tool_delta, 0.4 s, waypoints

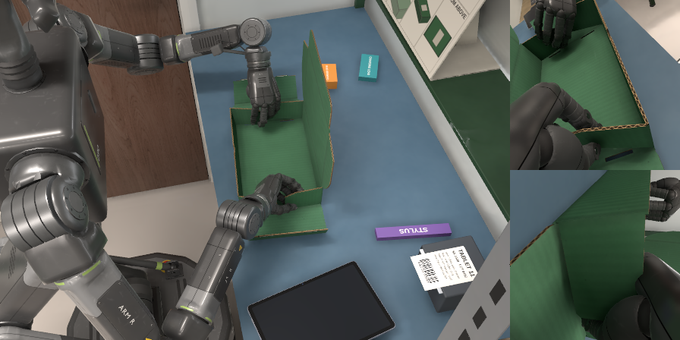R 42 1015 705, 72 68 16, -19 -3 98, 0, tips 15 39 123, 23 50 124, 6 51 125, -13 52 122, -28 52 110. L -41 1002 968, -10 99 -3, -24 0 97, 0, tips 8 -45 121, 22 -51 126, 5 -58 127, -12 -43 120, -28 -49 109. Base. Camera 1036, -3 78 62, 100 4 0

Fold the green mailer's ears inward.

R502499508501491500500t505532483i497485493m499491495r501495498l501496498 L502503507499500501500t512472485i496521490m500515492r500500500l501500500 B500500500
